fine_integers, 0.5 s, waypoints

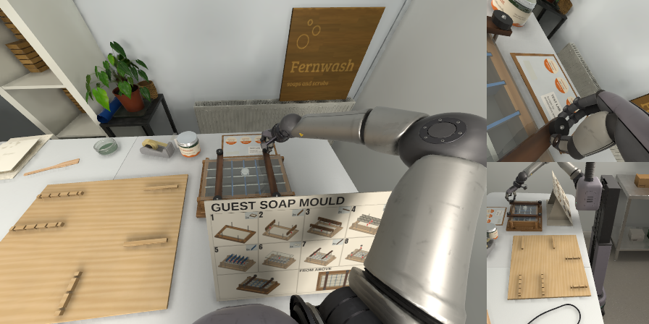R 594 -150 101, 0 0 -100, 97 26 0, 18, tips 12 24 104, 20 56 105, 4 54 105, -8 34 53. Base. Head -6 49. Camera 129 -10 563, 66 -6 -75, -10 -100 0
59429,-15000,10106,-19156,-24889,-8,1822,1243,2392,10402,2018,5559,10515,386,5389,10521,-806,3364,5302,0,0,0,-983,8500

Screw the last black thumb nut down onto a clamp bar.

59511,-14969,10126,-19811,-24370,-22,322,1595,5171,9178,1790,3964,10017,491,3833,9831,-804,3366,4906,-3,18,0,-983,8492
